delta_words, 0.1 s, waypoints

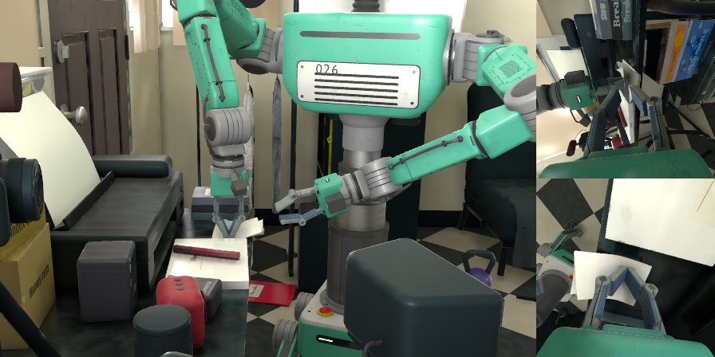R -75 436 1191, 0 100 0, -100 0 -9, 0. L 34 405 1229, -94 33 -9, 31 94 17, 18. Base. Camera 448, 0 26 97, 100 -1 0

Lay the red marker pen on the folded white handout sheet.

R left 1 down 4 away 1 tipaway 0 L down 1 tipleft 1 B500500500
